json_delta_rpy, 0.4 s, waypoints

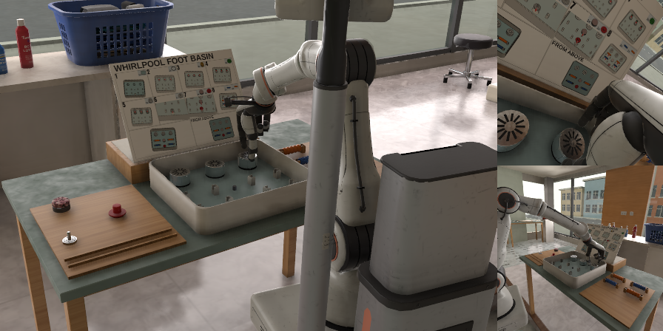R 692 -7 72, 3 -1 -100, 99 -11 3, 40, tips 21 24 177, 21 109 178, 9 61 106, -14 57 94, -31 56 84. Base. Camera -795 582 754, 84 -34 -42, -36 -93 2

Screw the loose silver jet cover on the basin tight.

{"arm": {"position": {"x": 0.3, "y": -0.4, "z": -0.2}, "rotation": {"roll": 0.6, "pitch": -0.4, "yaw": 25.0}, "thumb": {"thumb_x": 0.0, "thumb_y": 0.1, "thumb_z": 0.0}, "middle": {"middle_x": 0.0, "middle_y": 0.1, "middle_z": -0.6}, "little": {"little_x": 0.3, "little_y": 0.1, "little_z": -0.4}}}
